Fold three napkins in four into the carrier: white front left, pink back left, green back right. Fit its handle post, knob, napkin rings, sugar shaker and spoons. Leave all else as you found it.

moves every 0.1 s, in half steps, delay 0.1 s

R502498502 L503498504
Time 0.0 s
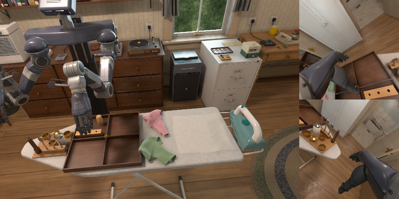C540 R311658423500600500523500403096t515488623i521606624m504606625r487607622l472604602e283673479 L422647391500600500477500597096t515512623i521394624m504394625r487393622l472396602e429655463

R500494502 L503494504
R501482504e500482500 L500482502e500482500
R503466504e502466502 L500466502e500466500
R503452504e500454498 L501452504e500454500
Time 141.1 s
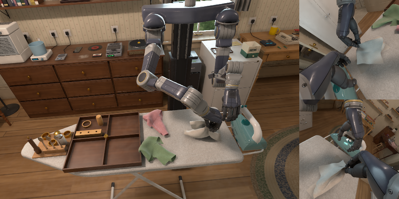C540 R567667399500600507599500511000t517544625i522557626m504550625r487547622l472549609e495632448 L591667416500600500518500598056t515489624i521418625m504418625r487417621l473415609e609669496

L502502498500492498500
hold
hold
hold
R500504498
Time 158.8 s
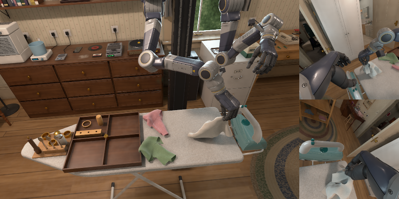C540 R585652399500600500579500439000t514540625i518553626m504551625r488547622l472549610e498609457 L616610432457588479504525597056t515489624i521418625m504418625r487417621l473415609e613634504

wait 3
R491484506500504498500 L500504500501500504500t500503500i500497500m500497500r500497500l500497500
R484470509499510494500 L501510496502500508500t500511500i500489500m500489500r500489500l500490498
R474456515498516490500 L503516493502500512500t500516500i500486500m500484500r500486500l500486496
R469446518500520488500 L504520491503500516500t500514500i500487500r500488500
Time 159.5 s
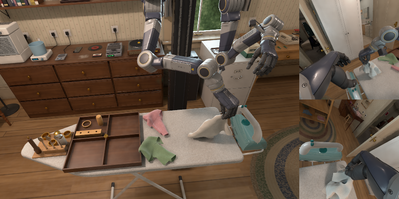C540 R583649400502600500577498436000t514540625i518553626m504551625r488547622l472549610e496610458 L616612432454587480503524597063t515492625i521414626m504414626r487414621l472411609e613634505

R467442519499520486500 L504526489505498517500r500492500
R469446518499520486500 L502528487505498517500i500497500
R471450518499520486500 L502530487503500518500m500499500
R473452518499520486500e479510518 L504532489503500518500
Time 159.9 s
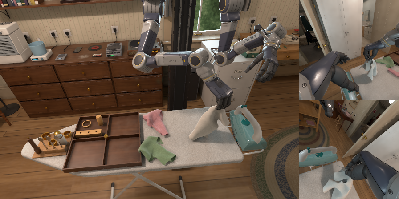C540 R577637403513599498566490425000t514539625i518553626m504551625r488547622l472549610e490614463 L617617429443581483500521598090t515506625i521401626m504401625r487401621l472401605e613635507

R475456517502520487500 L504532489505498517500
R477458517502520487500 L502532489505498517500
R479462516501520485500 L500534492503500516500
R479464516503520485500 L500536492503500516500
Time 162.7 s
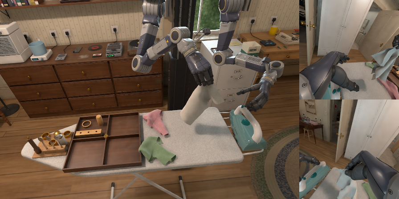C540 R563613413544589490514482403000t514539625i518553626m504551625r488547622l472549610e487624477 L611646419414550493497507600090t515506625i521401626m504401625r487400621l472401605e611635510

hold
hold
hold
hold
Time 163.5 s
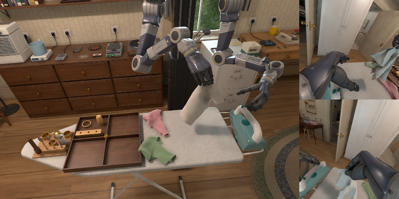C540 R563613413544589490514482403000t514539625i518553626m504551625r488547622l472549610e487624477 L611646419414550493497507600090t515506625i521401626m504401625r487400621l472401605e611635510

hold
hold
hold
hold
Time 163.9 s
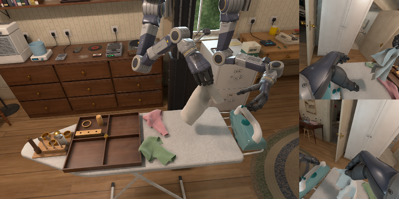C540 R563613413544589490514482403000t514539625i518553626m504551625r488547622l472549610e487624477 L611646419414550493497507600090t515506625i521401626m504401625r487400621l472401605e611635510

hold
hold
L492486500496500503500t500492500i500508500m500508500r500509500l500504502
L483472497491498504500t500489500i500511500m500512500r500512500l500507503
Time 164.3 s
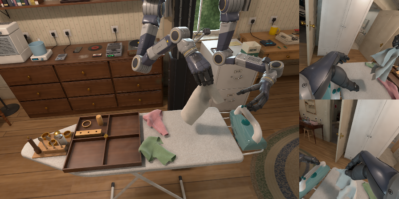C540 R563613413544589490514482403000t514539625i518553626m504551625r488547622l472549610e487624477 L611645419414550493497508600090t515506625i521401626m504401625r487400621l472401605e611635510

L472462493486496503500t500489500i500511500m500512500r500512500l500508503
L463456489485494505500t500490500i500510500m500512500r500512500l500509503
L459458488485494507500t500490500i500511500m500511500r500511500l500509501
L459466488483494507500t500490500i500509500m500505500r500505500l500507501
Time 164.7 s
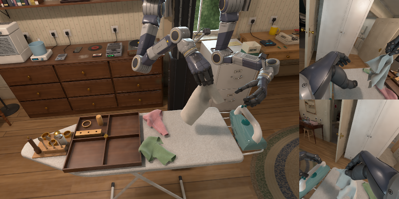C540 R563613413544589490514482403000t514539625i518553626m504551625r488547622l472549610e487624477 L605637417412546485493517598062t515492625i521415626m504416626r487416621l472411609e610636514

L459472490483494505500t500498500i500504500m500504500r500504500l500505500
L457480490483494505500t500498500i500502500l500504500
R500498502 L457484490483494505500t500501500i500502500m500501500
L457490488485494505500t500494499i500504499m500502499l500502500
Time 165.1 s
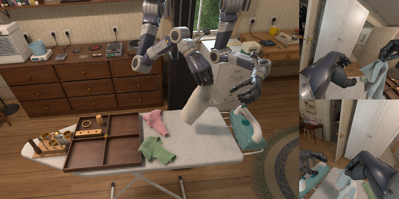C540 R563613413544589490514482403000t514539625i518553626m504551625r488547622l472549610e487624477 L595631413411540476488529595050t515487625i521422626m504422626r487422622l473419609e609636519

L457496488487496505500t500498500i500500499m500501500
L455502489491498504500t500496500i500501500m500502500
L455510487t500501500i500498500m500500501
L455516487
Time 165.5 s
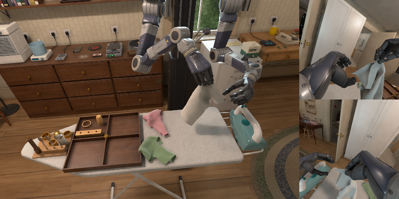C540 R563613413544589490514482403000t514539625i518553626m504551625r488547622l472549610e487624477 L586631410411535471485537592045t515483625i521424625m504423625r487422622l473420609e609636522

L462516491t500501500i500499500m500499500
L475514495
L487508498
hold
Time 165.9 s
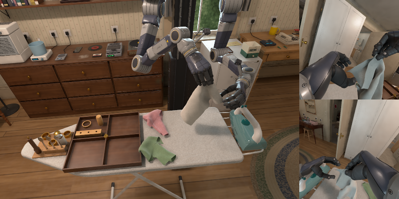C540 R563613413544589490514482403000t514539625i518553626m504551625r488547622l472549610e487624477 L578635407411535471485537592046t515484625i521423625m504423626r487422622l473420609e609636522

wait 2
Lt500495500i500505500m500505500r500505500l500505500
hold
Lt500495500i500505500m500506500r500505500
Lt500495500i500505500m500506500r500505500l500505500
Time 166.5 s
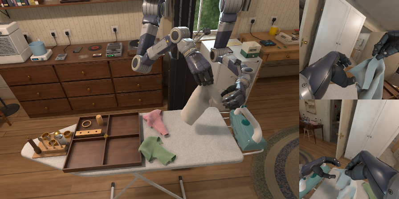C540 R563613413544589490514482403000t514539625i518553626m504551625r488547622l472549610e487624477 L578635407411535471484537592040t515481625i521426625m504426626r487425622l473424609e609636522

Lt500495500i500505500m500506500r500505500l500505500
Li500505500m500506500r500505500l500505500
Lt500495500i500505500m500506500r500505500l500505500
Lt500495500i500505500m500506500r500505500l500505500
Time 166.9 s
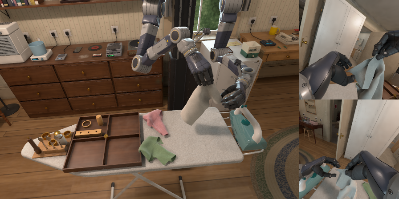C540 R563613413544589490514482403000t514539625i518553626m504551625r488547622l472549610e487624477 L578635407411535471484537592028t515476625i521432625m504433626r487431622l472429609e609636522

Lt500495500i500505500m500506500r500505500l500505500
Lt500495500i500505500m500506500r500505500l500505500
Lt500495500i500505500m500506500r500505500l500505500
Lt500495500i500505500m500506500r500505500l500505500
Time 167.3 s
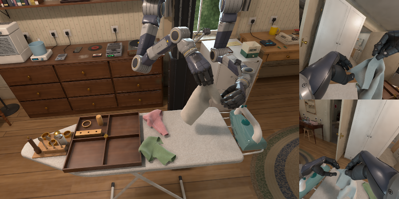C540 R563613413544589490514482403000t514539625i518553626m504551625r488547622l472549610e487624477 L578635407411535471484537592016t515470625i521438625m504440626r487437622l472435609e609636522

Lt500495500i500505500m500506500r500505500l500505500
Lt500494500i500505500m500506500r500505500l500505500
Lt500494500i500505500r500505500l500506500
Lt499494500i500506500r500505500l500506500
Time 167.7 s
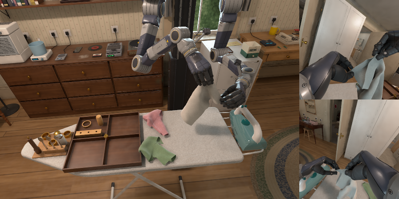C540 R563613413544589490514482403000t514539625i518553626m504551625r488547622l472549610e487624477 L578635407411535471484537592003t516464625i521444626m504447626r487443622l472441609e609636522

Lt499494500i500506500m500505500r500505500l500506500
Lt500492499i500507498r500505500l500506500
Lm500504499r500505500
Lt501490497i499505498m501504498
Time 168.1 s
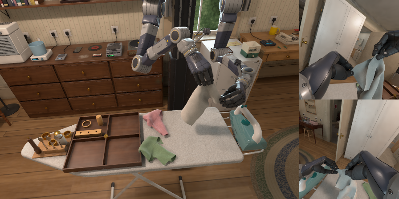C540 R563613413544589490514482403000t514539625i518553626m504551625r488547622l472549610e487624477 L578635407411535471484537592000t515462626i521449626m504451627r487449622l472448610e609636522

Lt501483494i499508497m501506496
Lt502476492i499510496m501508496
Lt502476491i499511496
hold
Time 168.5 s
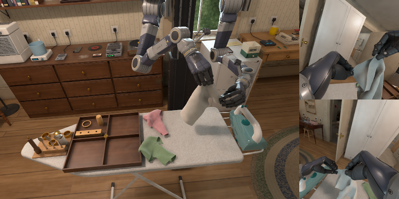C540 R563613413544589490514482403000t514539625i518553626m504551625r488547622l472549610e487624477 L578635407411535471484537592000t515462626i522451625m504451627r487453622l472451609e609636522

hold
Lm501507496
hold
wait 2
L512480508
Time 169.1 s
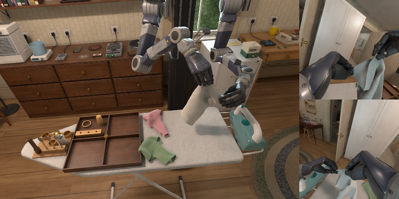C540 R563613413544589490514482403000t514539625i518553626m504551625r488547622l472549610e487624477 L578635407411535471484537592000t515461626i523451625m504451627r487453622l472451609e609636522

R501496504 L525458515
R501492504 L538440519
R501492504 L541430522
R500492502 L526432519504498491500
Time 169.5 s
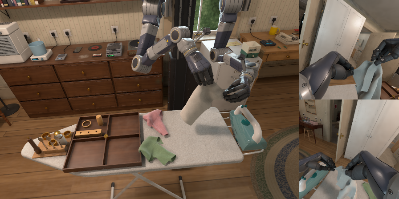C540 R563612413544589490514482403000t514539625i518553626m504551625r488547622l472549610e487623477 L583627409411535471484537592000t515461626i523451625m504451627r487453622l472451609e609636522

R498492502 L509442513511496482500
R498492502 L500448508513494475500
R500490502e494490489 L495450507515492473500
R500490502 L493452507515492471500
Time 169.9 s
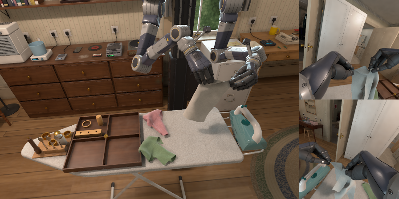C540 R563611413544589490514482403000t514539625i518553626m504551625r488547622l472549610e487623476 L587614412417548471486532594000t515461626i523451625m504451627r487453622l472451609e609636518

R498492502 L495458507515492471500
R501492504 L497464507515492471500
R501492504 L497466507517492470500
R500492502 L497472505517492470500
